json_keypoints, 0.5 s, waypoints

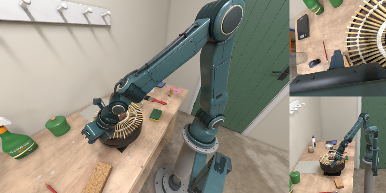R 361 360 151, 46 35 -81, 11 -93 -34, 0. Camera 70 427 505, 46 -69 -56, -83 -56 0
{"arm": {"points": [305.1, 317.6, 248.9, 359.7, 369.0, 154.7, 361.9, 350.3, 147.8]}}

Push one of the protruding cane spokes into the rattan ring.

{"arm": {"points": [307.9, 294.2, 249.5, 362.7, 345.5, 155.4, 364.8, 326.8, 148.5]}}
